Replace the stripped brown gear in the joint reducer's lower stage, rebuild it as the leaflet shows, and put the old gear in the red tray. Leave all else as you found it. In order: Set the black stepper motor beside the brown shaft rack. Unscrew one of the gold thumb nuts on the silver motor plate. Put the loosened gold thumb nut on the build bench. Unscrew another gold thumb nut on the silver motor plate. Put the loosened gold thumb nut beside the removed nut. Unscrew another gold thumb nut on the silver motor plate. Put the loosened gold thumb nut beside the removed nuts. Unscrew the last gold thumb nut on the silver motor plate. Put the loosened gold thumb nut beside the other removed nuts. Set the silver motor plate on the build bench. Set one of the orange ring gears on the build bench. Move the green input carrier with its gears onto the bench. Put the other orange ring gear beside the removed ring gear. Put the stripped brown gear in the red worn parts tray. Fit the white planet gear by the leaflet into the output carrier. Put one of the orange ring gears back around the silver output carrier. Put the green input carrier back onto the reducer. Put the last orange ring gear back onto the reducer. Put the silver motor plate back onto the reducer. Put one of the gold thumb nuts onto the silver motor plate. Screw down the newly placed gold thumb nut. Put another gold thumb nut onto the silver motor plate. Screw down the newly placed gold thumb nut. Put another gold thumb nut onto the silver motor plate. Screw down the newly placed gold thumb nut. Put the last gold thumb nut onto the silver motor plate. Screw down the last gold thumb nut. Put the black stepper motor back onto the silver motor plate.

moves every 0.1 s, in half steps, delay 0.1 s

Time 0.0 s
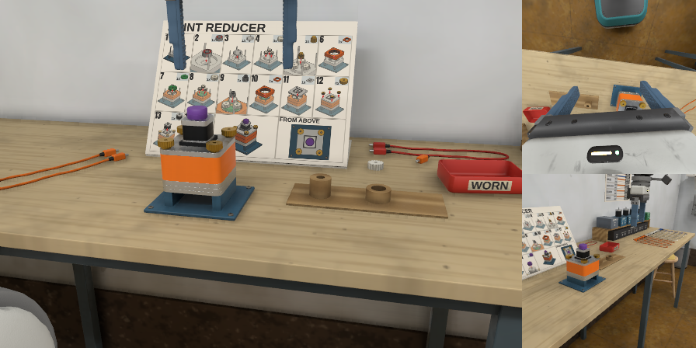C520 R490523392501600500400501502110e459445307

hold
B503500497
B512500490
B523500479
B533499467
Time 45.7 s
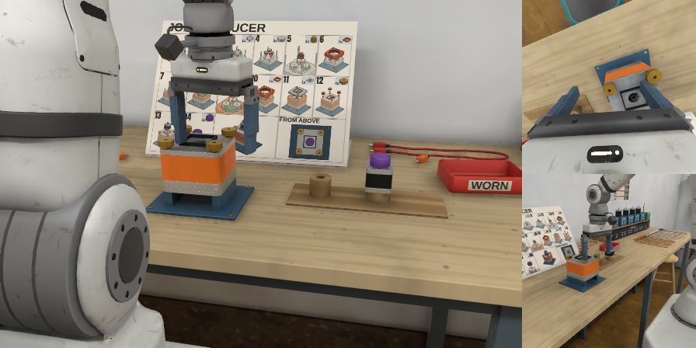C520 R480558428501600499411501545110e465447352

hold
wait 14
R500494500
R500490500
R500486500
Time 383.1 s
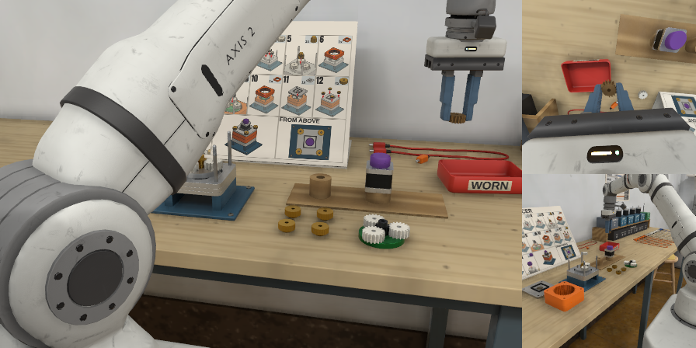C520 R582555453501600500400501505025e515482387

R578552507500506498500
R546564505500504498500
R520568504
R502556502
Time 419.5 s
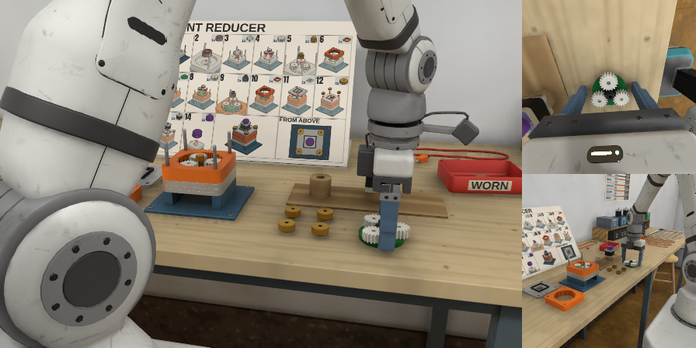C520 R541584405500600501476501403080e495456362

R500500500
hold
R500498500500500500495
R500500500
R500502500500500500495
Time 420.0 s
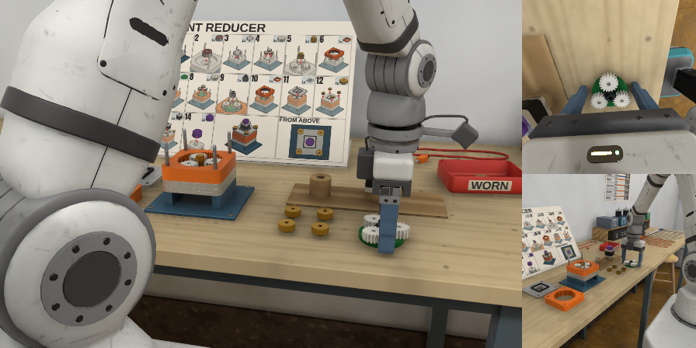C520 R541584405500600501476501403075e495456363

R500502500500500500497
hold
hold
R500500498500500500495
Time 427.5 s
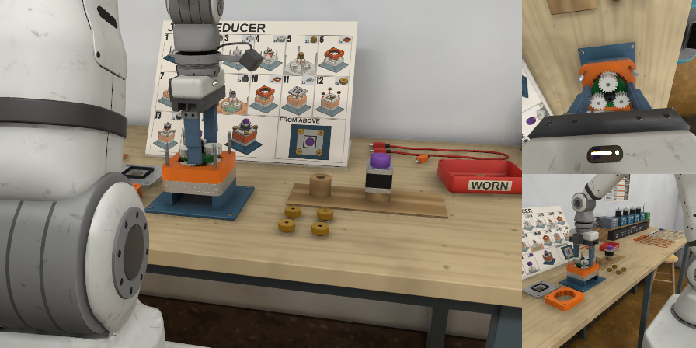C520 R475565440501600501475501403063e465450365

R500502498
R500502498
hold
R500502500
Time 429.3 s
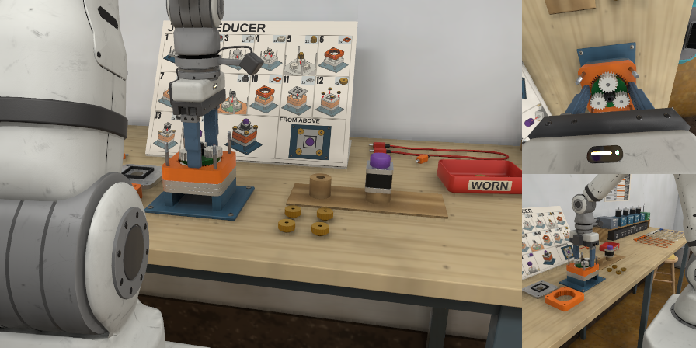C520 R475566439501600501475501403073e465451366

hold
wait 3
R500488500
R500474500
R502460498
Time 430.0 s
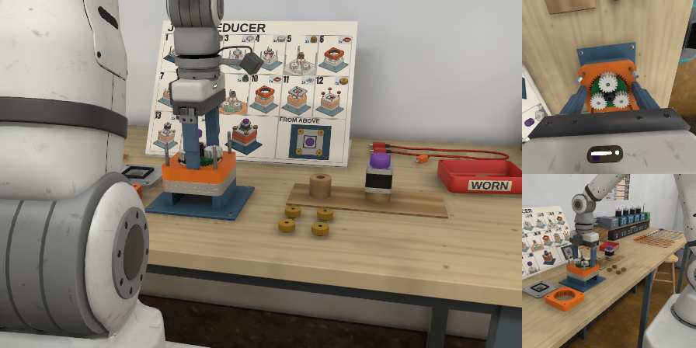C520 R475566439501600501475501403080e465451365

R502452500
R500454500
R500462502
R500478502
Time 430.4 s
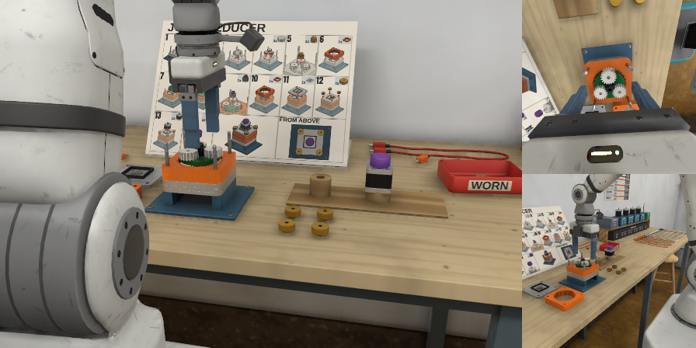C520 R475557439501600501475501403080e464449361

hold
hold
R500490500500506500530
R498480500500514500500
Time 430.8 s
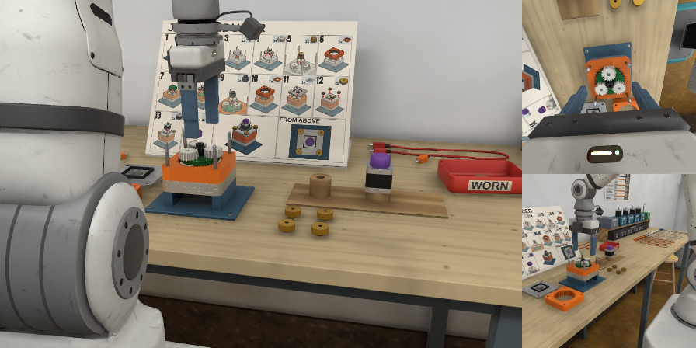C520 R475554440501600501474501403080e464449359

R490476499500522500500
R480482500500528500500
R470490499500534500500
R462498496500538500500
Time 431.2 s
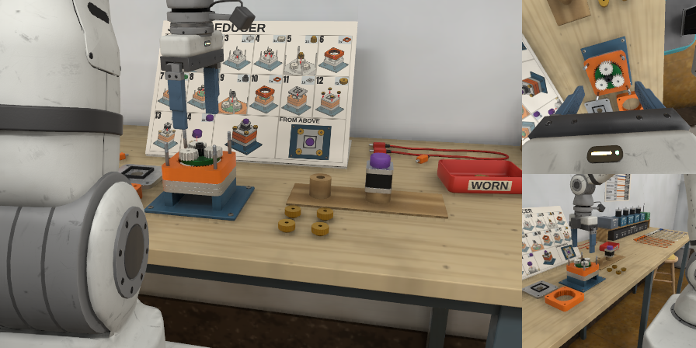C520 R472550440501600501458501409095e463448358

R458500495500540500500
R456500497500540500500
R456502497500540500500
R456502497500540500500
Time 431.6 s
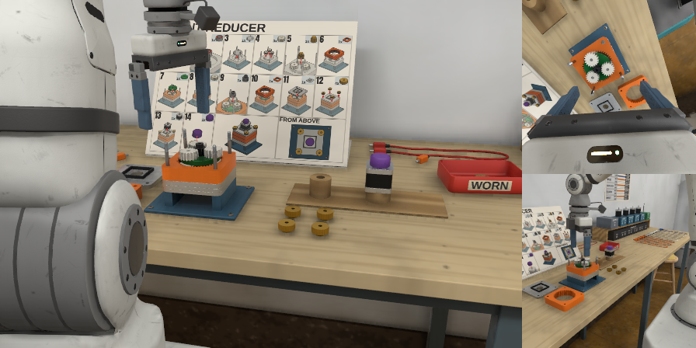C520 R464550439501600501435502424110e461448356

R458500497500540502500
R460500495500538502500
R458500495500538500500
R456500497500540500500
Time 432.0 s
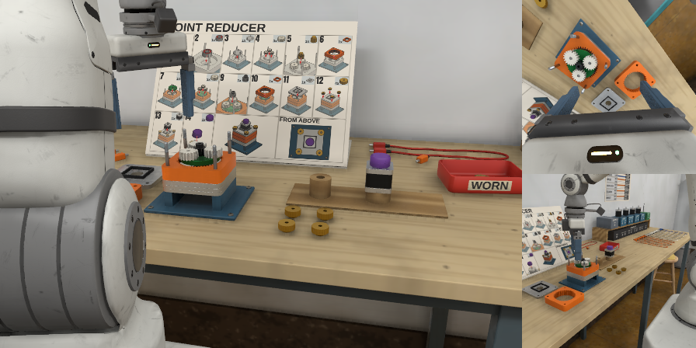C520 R455550438501600500416501445110e459447356

R456500499500540500500
R458502499500540502500
R456502499500540502500
R454502497500540500500
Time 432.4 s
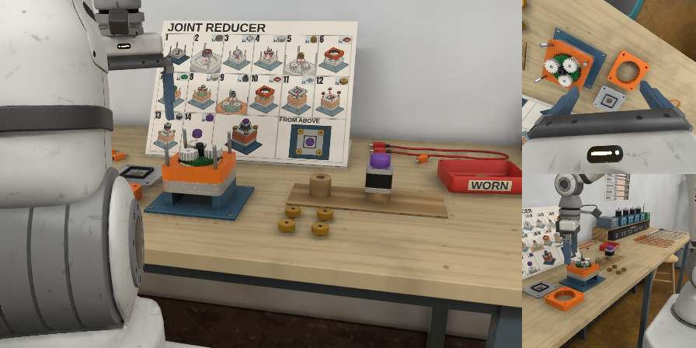C520 R446551438501600500404501471110e457448356

R456502497500538500500
R458502497500538500500
R460510497500540502500
R464524498500538502500
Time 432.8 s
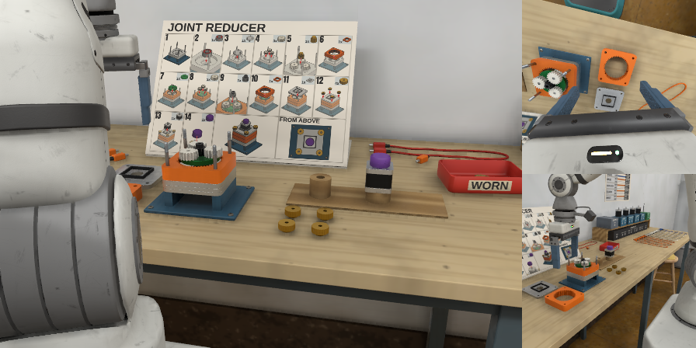C520 R437551437502600500400502499110e455448357

R478552497500530500500
R492576499500520500500
R498584500500514500500
R498576500500512500500
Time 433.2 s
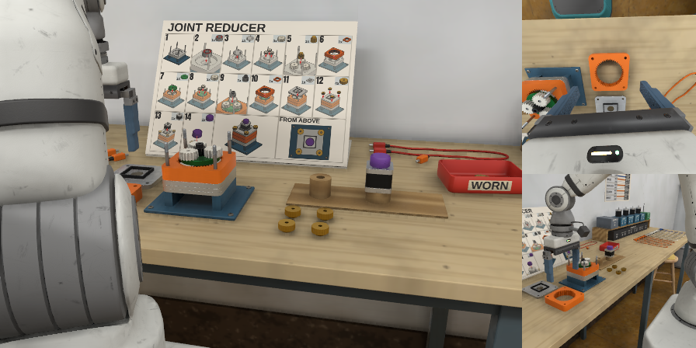C520 R433563437501600499402501518110e452450362

R498558500502508500500
R500542498502506500500
R502522498
hold
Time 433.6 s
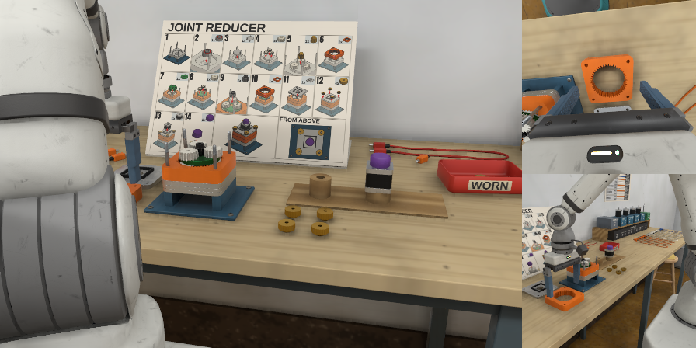C520 R433574437501600500403501524110e450452369

R500500500
hold
R500502500
R500510500
R500522500
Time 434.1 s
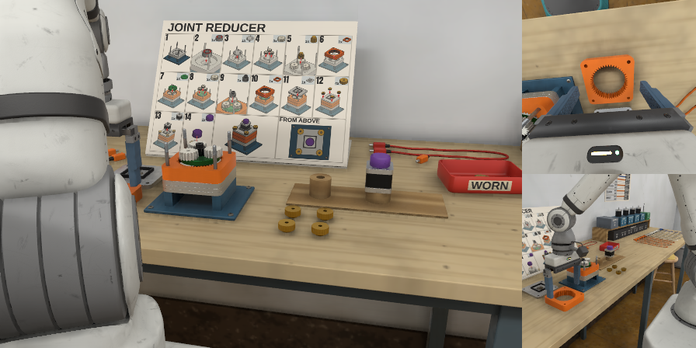C520 R433575437501600500403501524110e450453370

R500528500
R500530500
R500528500
R498526500500498500500
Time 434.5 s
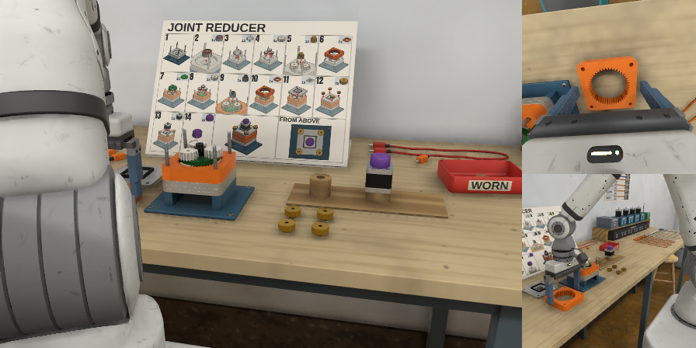C520 R433581437501600500403501524110e450454373

R498516500
hold
hold
R500500498500500500495
hold
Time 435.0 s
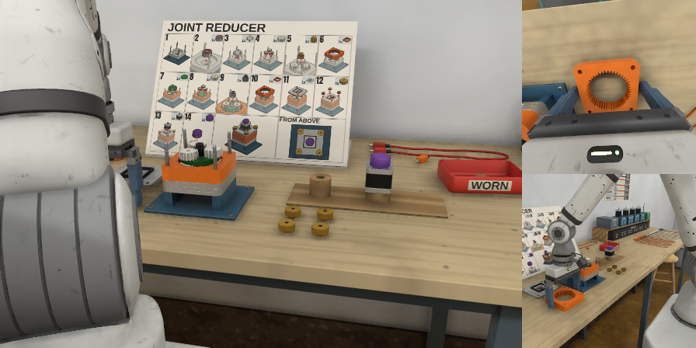C520 R433583437501600500403501523110e449455375

hold
R500498500500500500495
hold
R500500500500500500495
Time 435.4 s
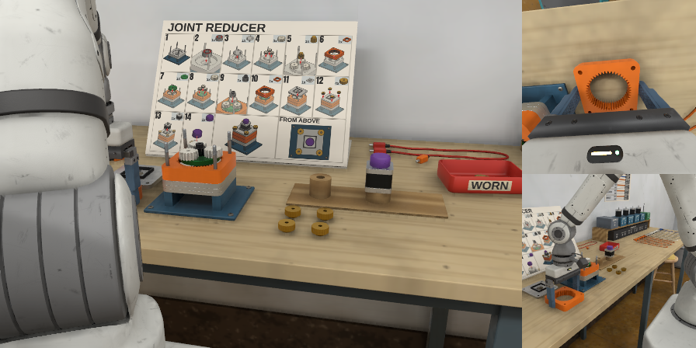C520 R433584437501600500403501523100e449455375

hold
R500500500500500502495
hold
R500500500500500500495
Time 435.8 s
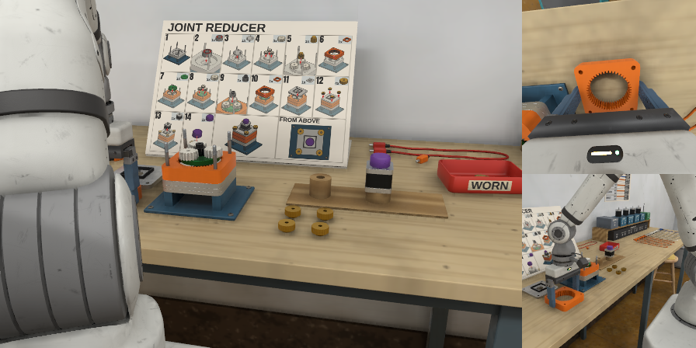C520 R433583437501600500403501523098e449455375

hold
hold
R502490500
R502478500
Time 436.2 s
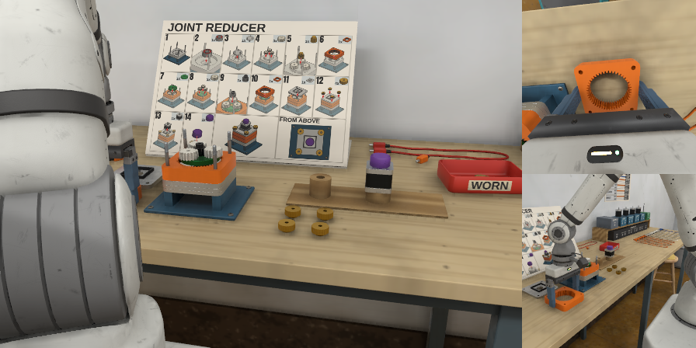C520 R433583437501600500403501523097e449455375

R502460500
R500446502
R498430500
R496420498
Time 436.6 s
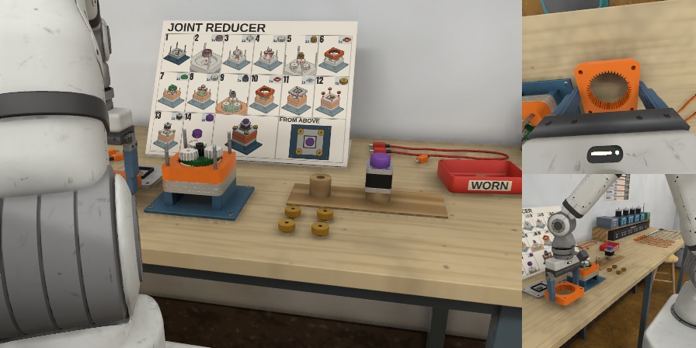C520 R433576437501600500403501523097e450453371

R498416496
R502416498
R508418501
R518424502
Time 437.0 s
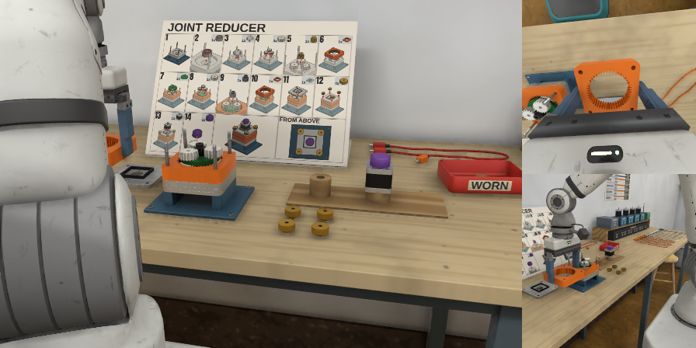C520 R433560437501600500403501523097e453449361

R542446505
R566472506
R582490508
R584498508
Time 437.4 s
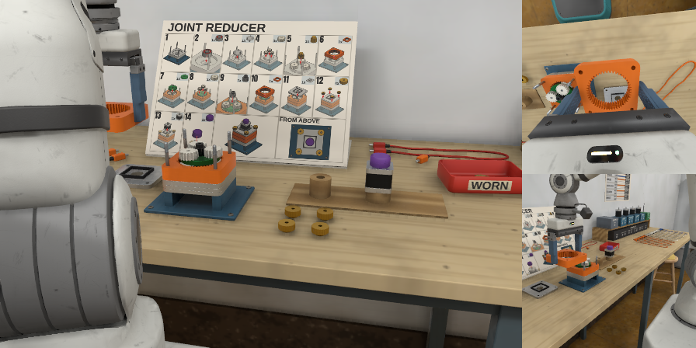C520 R441549437501600500403501523097e456447355

R584500508
R584500506
R586498506
R582500506
